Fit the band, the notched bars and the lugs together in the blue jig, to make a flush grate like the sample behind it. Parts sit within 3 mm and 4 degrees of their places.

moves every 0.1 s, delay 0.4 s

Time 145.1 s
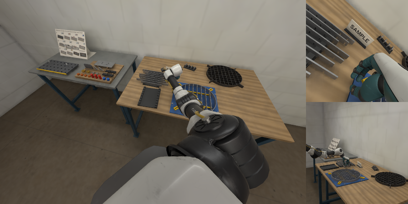C553 R548661427499600500527500596012t514533624i524560625m507561626r490540566l478539559e545607323 E462552

B543498500
B546498500
B547497500
B546497500
B545497500
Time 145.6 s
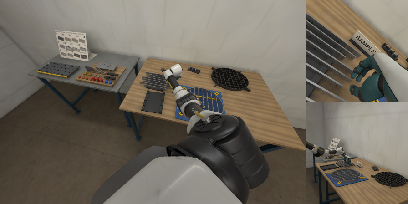C554 R548661426499600500527500596012t514533624i524560625m507561626r490540566l478539559e545607324 E462552

B544498500
B541498500
B536498499
B531498500
B525499500
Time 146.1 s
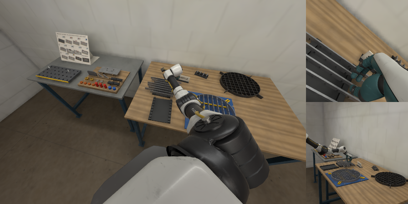C554 R549661426499600500527500596012t514533624i524560625m507561626r490540566l478539559e546607323 E462552

B519499500
B512499500
hold
hold
hold
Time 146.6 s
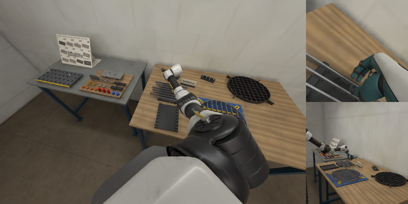C554 R549661425500600500527500596012t514533624i524560625m507561626r490540566l478539559e548607320 E462552

R500500497
R500505498
R501509498
R502512498
R501513498
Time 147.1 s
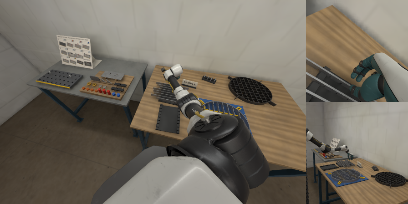C554 R549661426499600500527500596012t514533624i524560625m507561626r490540566l478539559e547607322 E462552

R500512498
R500509498
R500506497
R500502497
hold
